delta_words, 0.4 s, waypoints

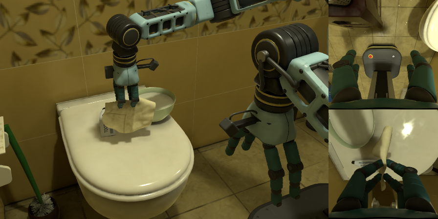R -111 486 809, -5 99 14, 30 15 -94, 0, tips 18 -5 132, 19 11 132, -19 6 132, -19 -9 132. L 167 397 431, 0 100 0, -41 0 91, 112, tips 19 66 131, 19 -66 131, -19 -66 131, -19 66 131. Camera 629, 0 54 84, 100 0 0

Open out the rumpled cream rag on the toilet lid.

R left 3 up 15 near 2 tipaway 1 ccw 6t500513494i500481491m500481490r500519491 L right 0 tipaway 0
